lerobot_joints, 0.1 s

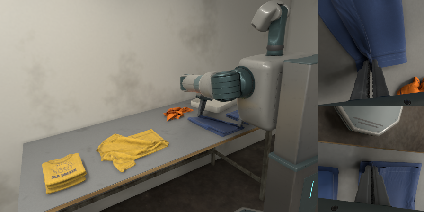R joints 62 54 -87 140 -113 70 -100, 371 -150 27, -2 34 -94, -7 94 34, 3. L joints 79 -7 -97 55 77 -98 68, 660 -39 26, -3 34 -94, -7 94 34, 6. Torso joints 702. Base. Camera -599 823 665, 86 -37 -34, -42 -90 -8
{"right_j1.pos": 61.7, "right_j2.pos": 54.3, "right_j3.pos": -86.7, "right_j4.pos": 139.8, "right_j5.pos": -112.8, "right_j6.pos": 70.2, "right_j7.pos": -99.8, "right_grip.pos": 2, "left_j1.pos": 79.4, "left_j2.pos": -7.1, "left_j3.pos": -96.8, "left_j4.pos": 54.7, "left_j5.pos": 76.7, "left_j6.pos": -97.7, "left_j7.pos": 67.5, "left_grip.pos": 5, "t1.pos": 702.4, "forward.pos": 0.0, "left.pos": 0.0, "turn_left.pos": 0.0}

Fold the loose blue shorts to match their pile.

{"right_j1.pos": 61.6, "right_j2.pos": 54.3, "right_j3.pos": -86.8, "right_j4.pos": 139.8, "right_j5.pos": -112.9, "right_j6.pos": 70.2, "right_j7.pos": -99.7, "right_grip.pos": 0, "left_j1.pos": 79.4, "left_j2.pos": -7.1, "left_j3.pos": -96.9, "left_j4.pos": 54.7, "left_j5.pos": 76.6, "left_j6.pos": -97.6, "left_j7.pos": 67.5, "left_grip.pos": 5, "t1.pos": 702.4, "forward.pos": 0.0, "left.pos": 0.0, "turn_left.pos": 0.0}
